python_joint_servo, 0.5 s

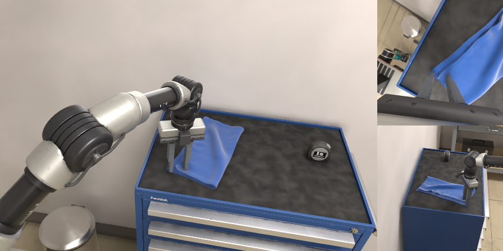R joints -38 44 30 66 -20 76 -48, 370 489 980, -3 -1 -100, 92 40 -3, 36. Torso joints 142. Camera 473 -273 1721, -8 79 -60, 99 15 6
arm.servo_j([-0.659, 0.768, 0.522, 1.155, -0.346, 1.331, -0.832])
arm.gripper.move(0.036)
torso.move(0.142)

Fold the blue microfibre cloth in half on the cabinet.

arm.servo_j([-0.668, 0.802, 0.515, 1.095, -0.353, 1.360, -0.847])
arm.gripper.move(0.011)
